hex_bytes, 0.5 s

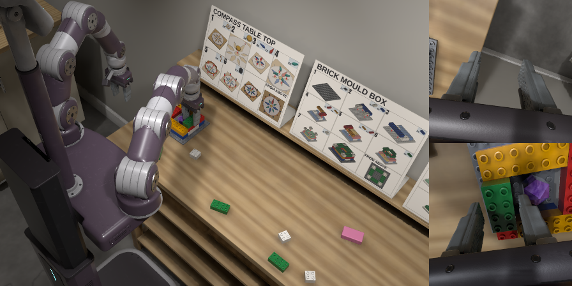R -63 1381 1353, 0 100 -2, -75 1 66, 45. L -337 1317 1416, 0 100 -1, -85 0 53, 48. Base. Camera 1448, 2 75 66, 100 -2 0

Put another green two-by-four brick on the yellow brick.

8F95576817F27F88A48418008008008008008007BE800800800
